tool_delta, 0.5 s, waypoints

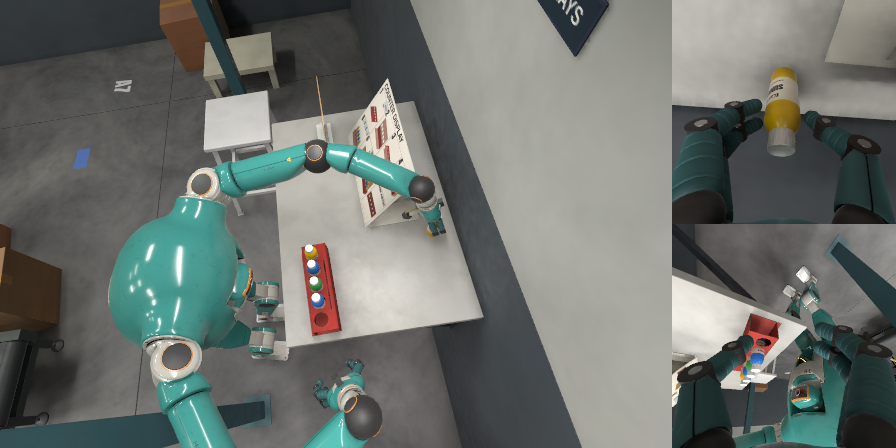R -75 935 31, -28 90 32, -77 -2 -64, 67, tips 0 -43 145, 12 42 147, -12 41 146. L 244 1021 496, 34 94 5, -17 0 99, 46, tips 0 31 145, 12 -32 146, -12 -32 146. Base. Camera 1928, -7 90 44, 100 8 0

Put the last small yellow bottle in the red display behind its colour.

R500500500500500500501t500500500m500500500 L499500495500500500472t500482497i500515498m500515498
